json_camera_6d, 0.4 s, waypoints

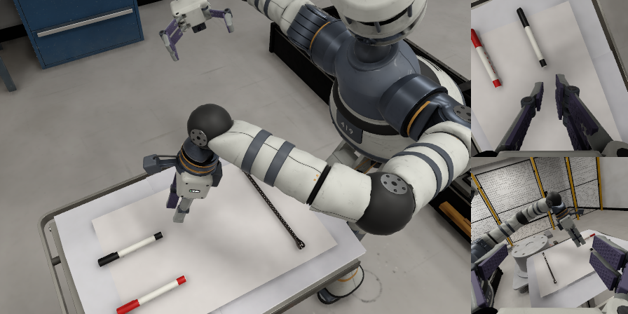R -71 -243 852, 23 76 -60, -93 36 10, 120. L -108 99 779, -30 63 72, -11 -77 63, 19. Camera 1512, -1 -67 -74
{"right": {"position": [-0.071, -0.243, 0.852], "rotation": [-0.291, -0.537, -0.792, -0.928, 0.361, 0.095], "gripper": 0.120}, "left": {"position": [-0.108, 0.099, 0.779], "rotation": [-0.948, -0.111, -0.299, -0.108, -0.770, 0.628], "gripper": 0.019}}

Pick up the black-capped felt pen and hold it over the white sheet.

{"right": {"position": [-0.072, -0.243, 0.852], "rotation": [-0.291, -0.537, -0.791, -0.927, 0.362, 0.096], "gripper": 0.120}, "left": {"position": [-0.150, 0.122, 0.778], "rotation": [-0.849, 0.056, -0.525, -0.379, -0.756, 0.533], "gripper": 0.019}}
